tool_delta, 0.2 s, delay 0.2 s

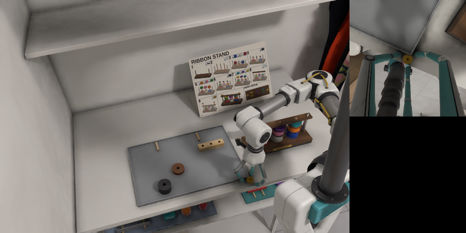R 243 1117 747, 1 100 -1, 98 -1 18, 48, tips 0 -30 200, 26 15 200, -26 15 200. Base. Camera 1133, -5 70 71, 100 7 0

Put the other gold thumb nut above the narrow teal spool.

R500501502500500500489t500505500i495497500m504497500 B500500500
